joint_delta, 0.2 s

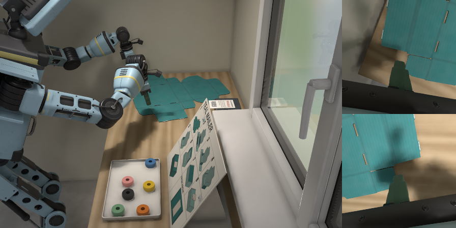R joints 86 6 -54 77 41 -105 58, 592 -45 78, 21 -3 -98, -13 -99 1, 0. L joints 78 29 -23 69 39 -101 1, 646 370 77, 20 -3 -98, -13 -99 0, 0. Torso joints 424. Base. Camera 152 -1449 876, 32 80 -51, 93 -38 -2

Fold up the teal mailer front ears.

R465510489493480541492501 L461491498498489539508500 B500500500
